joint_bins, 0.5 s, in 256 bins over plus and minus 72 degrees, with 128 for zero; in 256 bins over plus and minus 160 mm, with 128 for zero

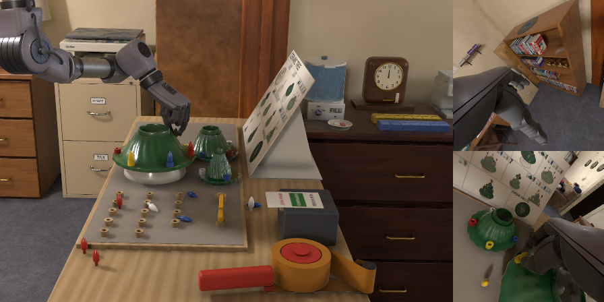R joints -10 8 89 -29 -72 84, 356 -424 961, 0 0 -100, 26 -97 0, 1, tips 15 34 124, 21 55 125, 5 45 63, -12 43 56, -28 40 51. L joints -5 128 127 86 -36 55, 488 386 1467, 0 0 -100, -100 0 0, 96, tips 15 12 123, 26 -105 124, 5 -106 125, -16 -106 122, -40 -102 103. Torso joints 804. Base. Camera -838 -1246 1439, 82 46 -34, 50 -87 3

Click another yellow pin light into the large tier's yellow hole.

128 128 127 128 129 128 0 128 128 128 128 128 128 128 128 128 128 128 128 128 128 128 128 128 128 128 128 128 255 128 128 128 128 128 128 128 128 128 128 128 128 128 128 128 128 128 128 128
